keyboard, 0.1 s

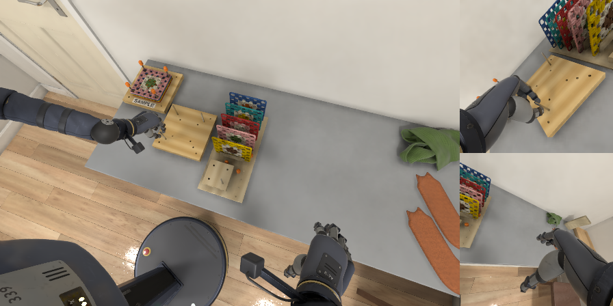R 135 486 -36, 0 100 0, 67 0 74, 96, tips 15 -12 123, 21 106 124, 4 106 125, -13 107 122, -28 104 102. L -300 709 355, 6 100 6, -59 8 -80, 2, tips 15 -34 125, 16 -58 126, 7 -43 68, -10 -41 60, -22 -40 54. Base. Camera 794, -5 93 35, 100 5 0

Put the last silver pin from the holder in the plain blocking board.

L> z10 index 0 0 -1 ring 0 1 2 little 0 1 2
